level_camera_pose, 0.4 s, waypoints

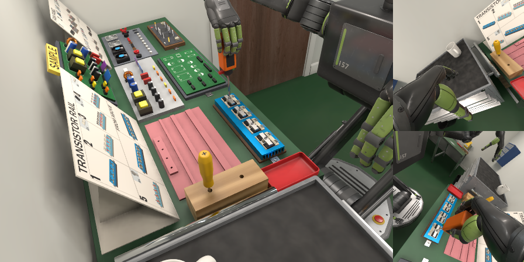R 58 399 786, 1 100 0, 40 0 -92, 36, tips 15 21 124, 22 72 125, 4 72 125, -12 72 122, -28 68 109. L 243 307 294, 0 100 0, 87 0 49, 96, tips 15 12 123, 21 -106 124, 4 -106 125, -13 -107 122, -28 -104 102. Base. Camera 1431, -7 68 73, 100 10 0
R514600446501600500540500408036t500500500i500500500m500500500r500500500l500500500 L561577324500600500587500549096t500500500i500500500m500500500r500500500l500500500 B500500500

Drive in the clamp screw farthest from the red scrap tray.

R514602446500600500540500408021t502540484i499477493m501487496r500493498 L561577323
